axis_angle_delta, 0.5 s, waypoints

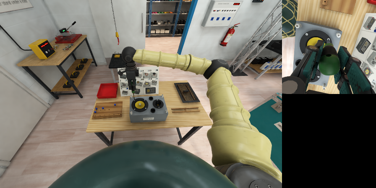R 643 11 315, -1 0 -100, 100 -10 -1, 30. Base. Head -5 48. Camera 129 -7 791, 67 -6 -74, -9 -100 0

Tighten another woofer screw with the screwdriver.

position: 0.3 -0.2 -0.2; rotation: -0.01 0.00 -1.00 58.1; gripper: 0.0
base: 0.0 0.0 0.0
head: 0.1 0.0
